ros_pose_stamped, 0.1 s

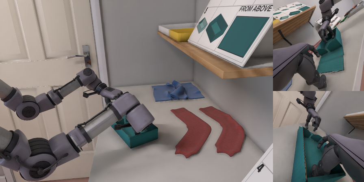R 614 -53 18, 16 30 -94, 44 83 35, 39, tips 16 10 114, 24 84 119, 5 44 74, -11 40 66, -27 38 59. L 620 146 28, 27 -34 -90, -39 82 -42, 41, tips 15 -8 118, 24 -85 119, 5 -44 74, -11 -40 66, -27 -37 59. Base. Camera 264 -751 490, 42 84 -35, 88 -47 -6
right_pose: {position: {x: 0.6137, y: -0.0531, z: 0.0177}, orientation: {x: 0.239, y: 0.955, z: 0.171, w: 0.044}}
right_gripper: {position: 0.0386}
right_thumb: {thumb_x: 0.0157, thumb_y: 0.0104, thumb_z: 0.1137}
right_index: {index_x: 0.0241, index_y: 0.0844, index_z: 0.1190}
right_middle: {middle_x: 0.0050, middle_y: 0.0436, middle_z: 0.0741}
right_ring: {ring_x: -0.0113, ring_y: 0.0399, ring_z: 0.0659}
right_little: {little_x: -0.0271, little_y: 0.0379, little_z: 0.0595}
left_pose: {position: {x: 0.6204, y: 0.1463, z: 0.0276}, orientation: {x: -0.226, y: 0.949, z: -0.199, w: 0.092}}
left_gripper: {position: 0.0413}
left_thumb: {thumb_x: 0.0152, thumb_y: -0.0080, thumb_z: 0.1184}
left_index: {index_x: 0.0241, index_y: -0.0847, index_z: 0.1191}
left_middle: {middle_x: 0.0050, middle_y: -0.0439, middle_z: 0.0744}
left_ring: {ring_x: -0.0113, ring_y: -0.0400, ring_z: 0.0660}
left_little: {little_x: -0.0269, little_y: -0.0371, little_z: 0.0592}
base: {forward: 0.0000, left: 0.0000, turn_left: 0.000}

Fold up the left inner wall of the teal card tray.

right_pose: {position: {x: 0.6109, y: -0.0536, z: 0.0060}, orientation: {x: 0.237, y: 0.954, z: 0.176, w: 0.044}}
right_gripper: {position: 0.0507}
right_thumb: {thumb_x: 0.0110, thumb_y: -0.0015, thumb_z: 0.1158}
right_index: {index_x: 0.0239, index_y: 0.0844, index_z: 0.1190}
right_middle: {middle_x: 0.0050, middle_y: 0.0431, middle_z: 0.0735}
right_ring: {ring_x: -0.0115, ring_y: 0.0397, ring_z: 0.0656}
right_little: {little_x: -0.0272, little_y: 0.0373, little_z: 0.0588}
left_pose: {position: {x: 0.6192, y: 0.1423, z: 0.0216}, orientation: {x: -0.225, y: 0.949, z: -0.199, w: 0.092}}
left_gripper: {position: 0.0408}
left_thumb: {thumb_x: 0.0158, thumb_y: -0.0085, thumb_z: 0.1176}
left_index: {index_x: 0.0240, index_y: -0.0847, index_z: 0.1192}
left_middle: {middle_x: 0.0050, middle_y: -0.0441, middle_z: 0.0741}
left_ring: {ring_x: -0.0113, ring_y: -0.0407, ring_z: 0.0658}
left_little: {little_x: -0.0271, little_y: -0.0370, little_z: 0.0593}
base: {forward: 0.0000, left: -0.0001, turn_left: 0.000}
